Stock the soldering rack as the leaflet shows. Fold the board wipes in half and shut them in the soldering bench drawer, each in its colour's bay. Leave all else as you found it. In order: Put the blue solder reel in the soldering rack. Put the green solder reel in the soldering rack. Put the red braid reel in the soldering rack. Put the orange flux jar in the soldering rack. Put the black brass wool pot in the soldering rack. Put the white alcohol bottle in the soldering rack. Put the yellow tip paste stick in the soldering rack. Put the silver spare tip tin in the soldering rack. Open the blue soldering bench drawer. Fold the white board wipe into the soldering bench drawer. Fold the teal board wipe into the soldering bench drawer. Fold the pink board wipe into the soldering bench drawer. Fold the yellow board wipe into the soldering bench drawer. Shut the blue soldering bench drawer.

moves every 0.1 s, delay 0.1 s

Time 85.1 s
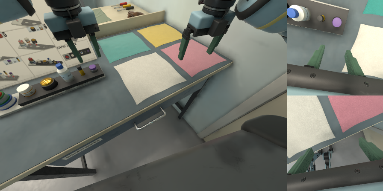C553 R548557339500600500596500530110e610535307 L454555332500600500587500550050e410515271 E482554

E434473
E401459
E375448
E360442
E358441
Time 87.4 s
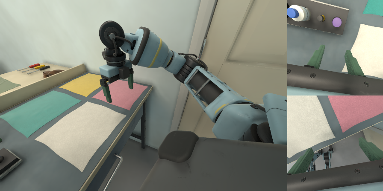C538 R497562345500600500573500569110e566540344 L416560298500600500555500583050e403520223 E456539

E640538
E619533
E589525
E554515
hold
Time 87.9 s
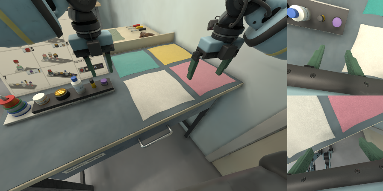C547 R563559329500600500599500515110e620537288 L470557336500600500593500536050e416517283 E491548

hold
hold
hold
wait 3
B494497504
B483492512
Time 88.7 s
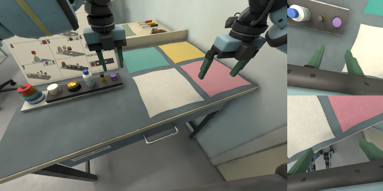C548 R566559327500600500599500511110e622537284 L473557337500600500594500533050e418517284 E493549

B471486520
B460480528
B452475533
B447472537
B446472538
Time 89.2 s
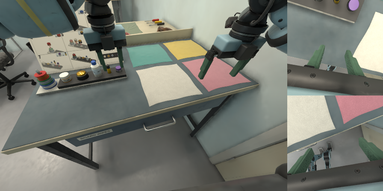C548 R566559327500600500599500511110e622537283 L473557338501600500594500533050e419517281 E493549

B448473538
B452475535
B459479529
B469484522
B481490514
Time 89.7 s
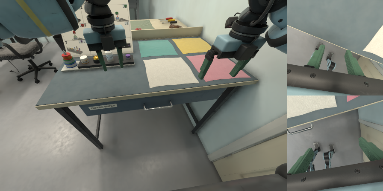C548 R566559327500600500599500511110e621537285 L473557338500600500594500533050e418517286 E493549

B493497505
hold
hold
hold
hold
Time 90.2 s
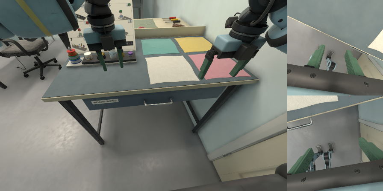C548 R566559327500600500599500511110e622537284 L473557338500600500594500533050e418517285 E493549

hold
hold
L501501499500502500500
L503502498501504501503
L505503497502507502500
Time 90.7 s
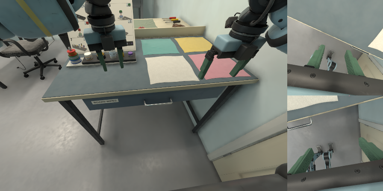C548 R566559327500600500599500511110e621537284 L474558337499600501596500530053e418517286 E493549

L507505496503510502495
L510506495504513503500
L511507494504515504500
L512507493504517504497
L512507492504517504495
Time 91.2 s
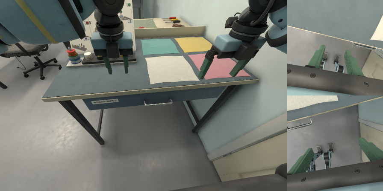C548 R566559327500600500599500511110e621537284 L479561334495600508600505506045e419518286 E493549

L513507493504517504500
L513508493504517504500e505498501
L513508493504516503500
L513507493505516503497
L513508493504517504500
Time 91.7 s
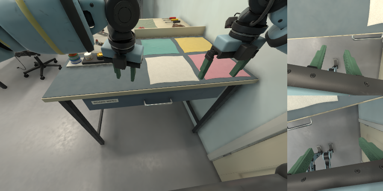C548 R566559327500600500599500511110e621537284 L486565330492598518596512476040e421518286 E493549

L513507494504517504500
L513508494504517504500
L513508494504516504497
L513508494505516504507
L513508495505517503500e503498500
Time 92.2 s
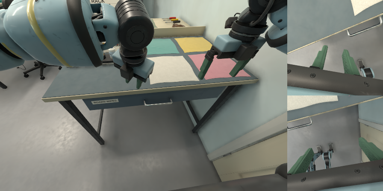C548 R566559327500600500599500511110e621537284 L493569327492595529583522449037e424519287 E493549

L512508496504517503500
L513508497504516504497
L515512496504516505500
L518515495505516506500
L520518496505515508500
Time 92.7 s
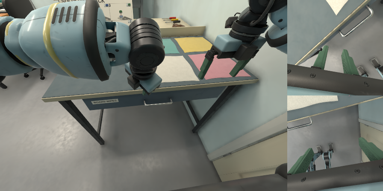C548 R566559327500600500599500511110e621537284 L501575325495592539561534428034e428520288 E493549

L522519497505515508500
L522521499505515508500
L522522500505514508497
L522523500505514509507e528504502
L522522500505515509500
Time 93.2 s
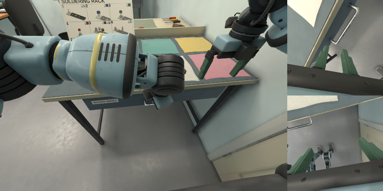C548 R566559327500600500599500511110e621536284 L514587324492586550530550419031e442522290 E493549

L521521501505515508500
L520523503505514508500
L514524507504510506500
L508524510502505503500
L502520511
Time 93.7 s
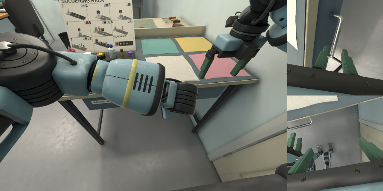C548 R566558327500600500599500511110e621537284 L521598326493582557510557419031e452529290 E493549

L500514509500501500500
L499507504
L500502501
hold
hold
L500505503500500500503
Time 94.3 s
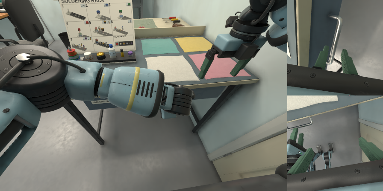C548 R566558327500600500599500511110e621537284 L521602329493582557509557418031e453531290 E493549

L499511507500500500496
L498514510
L498514511e503507500
L499513509e504507500
L499511507e503507500
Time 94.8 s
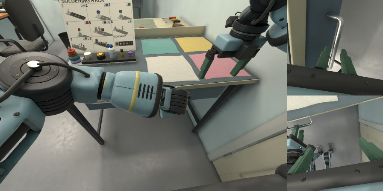C548 R566559327500600500599500511110e621537284 L521608333493582557509557418027e454536290 E493549

L499507505
hold
hold
L500499500500500500495
hold
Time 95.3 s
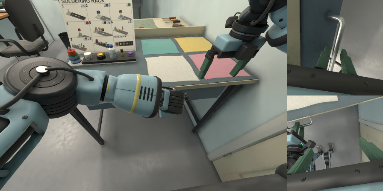C548 R566559327500600500599500511110e621537284 L521611335493582557509557418027e454537290 E493549

L500500500500500500495
hold
L500500500500500500495
hold
L500500499500500500497
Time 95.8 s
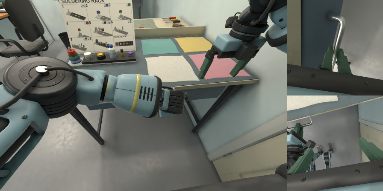C548 R566559327500600500599500511110e621537284 L521611335493582557509557418012e454537290 E493549

hold
L500500499500500500497
L500500499500500500497
L500500499500501500497
L500500499500501500497
L500500499500500500505
hold
L500501498
L501501492499501500500
L502501485497501500500
L503501478496500500500
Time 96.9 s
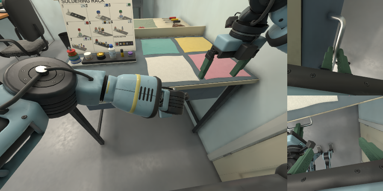C548 R566559327500600500599500511110e621537284 L521611333493582557510557419012e454537290 E493549

L503501475496500500500
L503501473496501500500e501497500
L503501473495501500500e500497500
L503501473495500500500e503496499
L503501473495500501500e503498499
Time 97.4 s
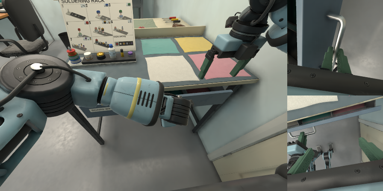C548 R566559327500600500599500511110e621536284 L522611320494586551511552415012e454535290 E493549

L503501473496501501500
L503501473496501500500
L503501474495501500500
L503501474495500500500
L503501473495500500500
